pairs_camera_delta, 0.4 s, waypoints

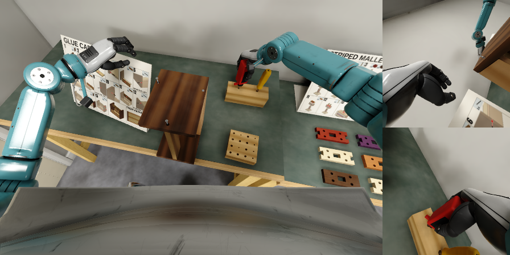R 222 -230 710, 0 47 88, -29 -85 45, 38, tips 15 18 124, 22 70 125, 4 70 125. L -196 -220 523, 42 -25 87, -62 62 48, 21, tips 15 -29 124, 21 -64 126, 4 -65 125. Base. Head 0 62. Camera 1480, 0 -47 -88

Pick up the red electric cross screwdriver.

R: position x=+1 y=+5 z=+9 rotation rx=-0.4 ry=+0.2 rz=-0.1 grip=-15 thumb thumb_x=+0 thumb_y=+9 thumb_z=-1 index index_x=+0 index_y=-8 index_z=-2 middle middle_x=+0 middle_y=-5 middle_z=-1 | L: position x=+0 y=+0 z=+0 grip=+1 thumb thumb_x=+0 thumb_y=+1 thumb_z=+0 index index_x=+0 index_y=+0 index_z=+0 middle middle_x=+0 middle_y=+0 middle_z=+0 | base forward=+0 left=+0 turn_left=+0.0
